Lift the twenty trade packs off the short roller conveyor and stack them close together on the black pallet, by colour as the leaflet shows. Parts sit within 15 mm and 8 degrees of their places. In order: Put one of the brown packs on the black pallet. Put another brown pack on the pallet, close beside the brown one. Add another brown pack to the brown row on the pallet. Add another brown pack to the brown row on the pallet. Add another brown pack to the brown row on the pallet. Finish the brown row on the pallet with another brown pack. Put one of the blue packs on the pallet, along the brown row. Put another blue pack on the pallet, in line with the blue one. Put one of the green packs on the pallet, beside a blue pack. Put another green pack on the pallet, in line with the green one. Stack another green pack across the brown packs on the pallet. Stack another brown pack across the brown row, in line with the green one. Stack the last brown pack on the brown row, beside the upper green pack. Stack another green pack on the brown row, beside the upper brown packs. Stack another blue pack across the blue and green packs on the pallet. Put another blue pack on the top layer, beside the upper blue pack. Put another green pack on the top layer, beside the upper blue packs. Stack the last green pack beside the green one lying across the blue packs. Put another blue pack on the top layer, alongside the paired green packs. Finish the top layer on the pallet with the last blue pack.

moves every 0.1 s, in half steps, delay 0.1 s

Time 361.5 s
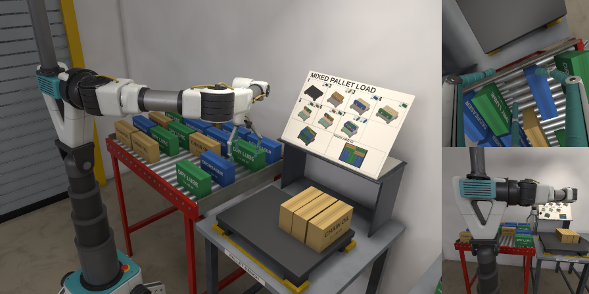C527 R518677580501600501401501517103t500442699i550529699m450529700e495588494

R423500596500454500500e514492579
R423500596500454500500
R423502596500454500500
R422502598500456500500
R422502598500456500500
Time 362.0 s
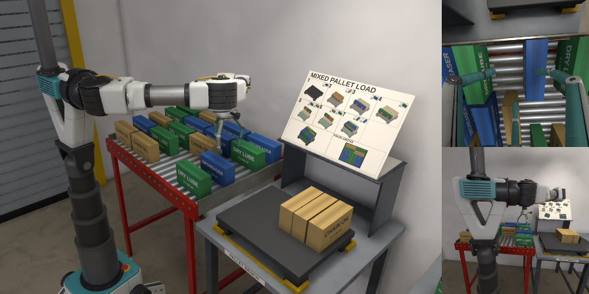C527 R502678601501600501402501482103t500442699i550529699m450529700e498587514

R422502598500456500500
R422502598500454500500
R422502598500454498500e487504600
R423502594502456498500e482502594
R428502589502458498500
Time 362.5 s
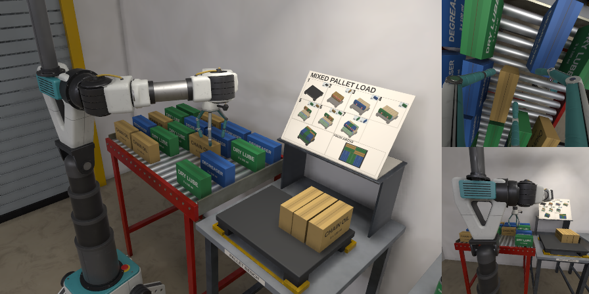C527 R485679623501600500414501449103t500442699i550529699m450529700e496588536

R439498575502466500500
R454502556500474500500
R473500533500484500500
hold
hold
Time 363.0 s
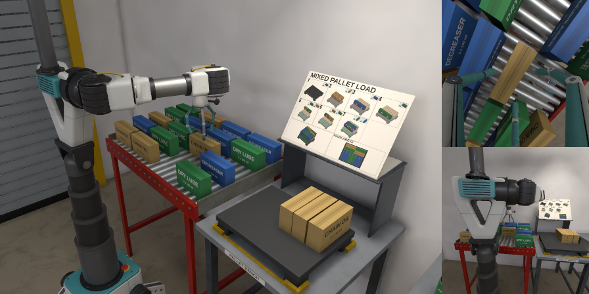C527 R476679634501600501425501434103t500442699i550529699m450529700e492589548

hold
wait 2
R498498500
R498500500
hold
hold
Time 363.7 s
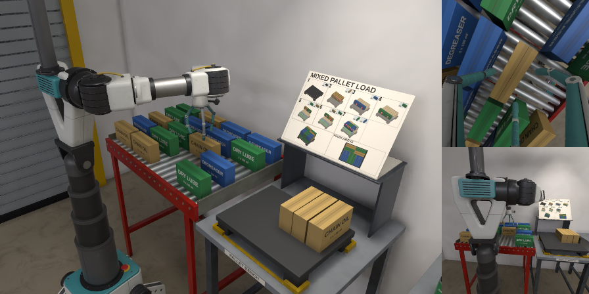C527 R476679634501600501425501434103t500442699i550529699m450529700e492589548

R498498500
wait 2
R498516498
R498538498500500498500
R498558498
R498562500
R500556502
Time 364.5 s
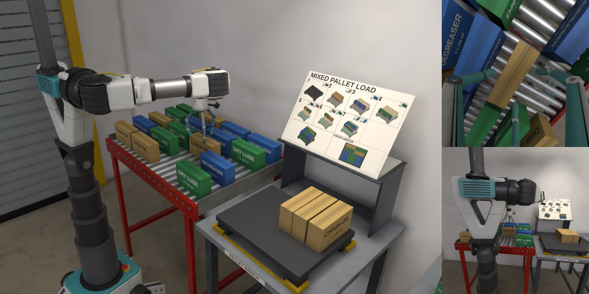C527 R477687634501600501425502434103t500442699i550529699m450529700e492593549

R502542502
R502524502
hold
hold
hold
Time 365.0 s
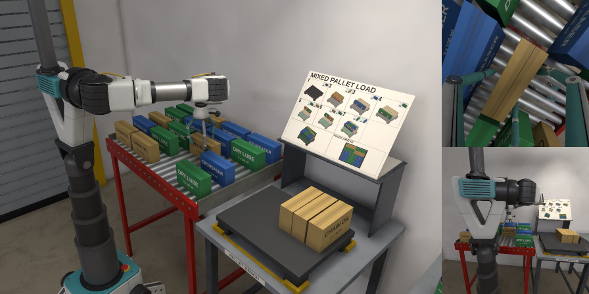C527 R478694634502600501425502434103t500442699i550529699m450529700e491596550

Rt500513500i491494500m509495500
Rt500515501
Rt500511502
Rt500509502
Rt500510502i498499501
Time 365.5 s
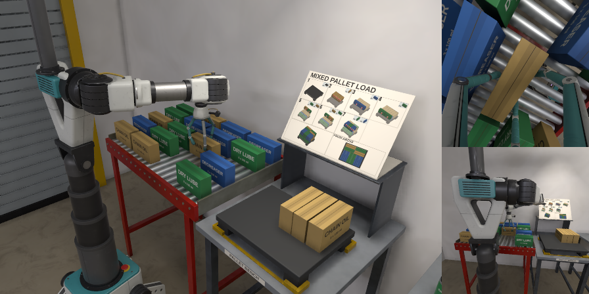C527 R477694634502600501425502434081t500456701i542524699m458524700e492596549

Rt500512501i496499501m501499500
Rt500514500i495498501
Rt500512499i495496500m502497499
Ri495493499m503494499
Ri495490499m505492499
Ri496488498m506489499
Ri498486498m506488499
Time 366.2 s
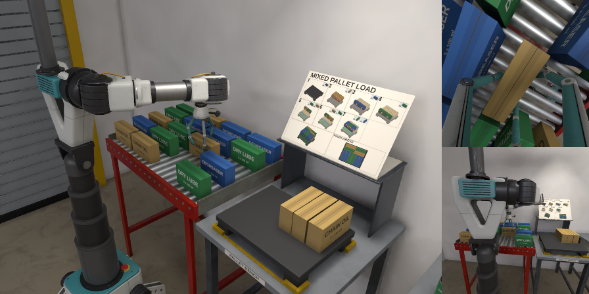C527 R478694634502600501425502434077t500462703i540526700m458525699e492596549

hold
R498492500
R498464500
R498426502i498502500m500501500
R498388502i497504501m499501501
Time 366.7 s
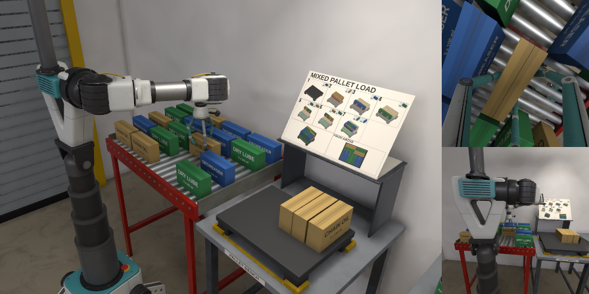C527 R478691634502600501425502434077t500459703i542521699m460523699e492594549

R496366499i496505501m498501501
R496362499i496499501m500496501
R496372501i497492500m502492499e500440492
R496414501i499485499m504488498e499458496
R496454499e498476502
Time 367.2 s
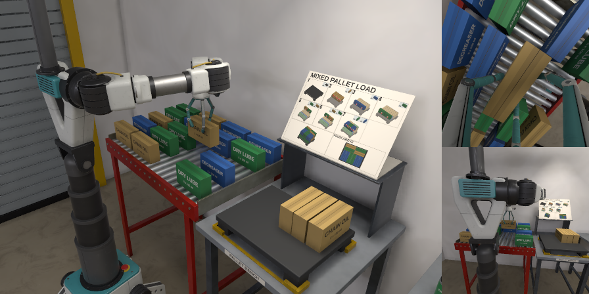C527 R478665635502600502425502434078t500464703i539529700m457527700e493581546

hold
Ri500497499m502498500
Ri500497498
R498494498m502497501
R506490483500504500500i498494498m502494500
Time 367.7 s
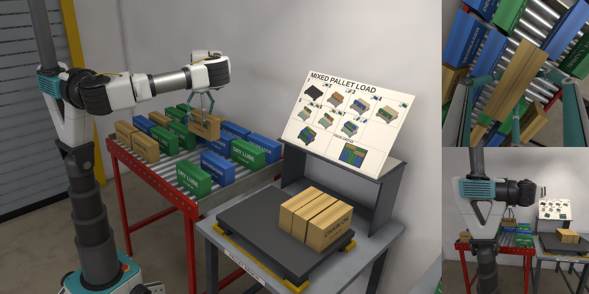C527 R478662634502600501425502434078t500462703i542526699m459527700e492580546

R516484463500508500500i497491499m502490500
R530480433500514500500i496489500m502488499
R544480409500520500500
R553486393500524500500
R557492385500526500500
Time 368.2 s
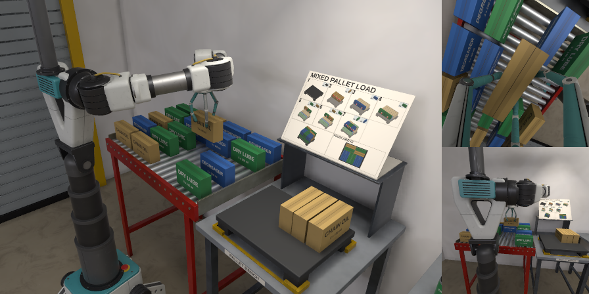C527 R484659622502600501419502441077t500460703i541524699m459523700e496579531

R557494383498526500500
R559494384498528500500e503504386
R559494384498528500500e497504387
R561496386498530500500e492506384
R561496386498530500500e487510389
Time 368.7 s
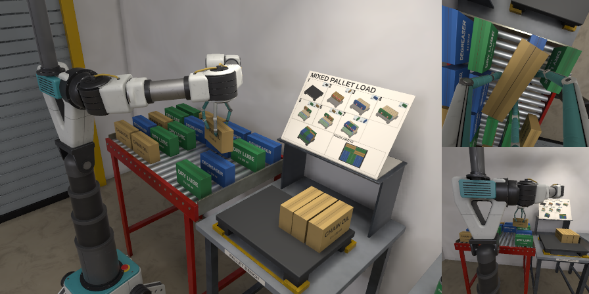C527 R498659597502600501409502460077t500460703i541523699m459523700e497581505

R563496386498532500500
R565496387500532500500
R565496387500534500500
R567496387500536500500
R569498388498538500500
